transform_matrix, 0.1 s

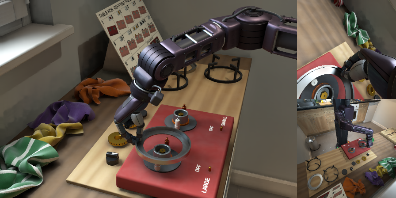R 597 -54 112, -26 -4 -97, 95 16 -26, 0, tips 12 33 104, 17 44 104, 3 42 104, -8 36 47, -18 35 43. Base. Camera 410 568 586, 21 -85 -49, -97 -24 0
matrix: -0.168 0.952 -0.257 0.597 0.986 0.164 -0.037 -0.054 0.007 -0.260 -0.966 0.112; gripper: 0.000; thumb: 0.012 0.033 0.104; index: 0.017 0.044 0.104; middle: 0.003 0.042 0.104; ring: -0.008 0.036 0.047; little: -0.018 0.035 0.043
base: 0.000 0.000 0.000

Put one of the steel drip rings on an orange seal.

matrix: -0.170 0.951 -0.260 0.596 0.986 0.165 -0.039 -0.053 0.006 -0.263 -0.965 0.095; thumb: 0.012 0.056 0.093; index: 0.017 0.032 0.099; middle: 0.004 0.032 0.098; ring: -0.009 0.036 0.047
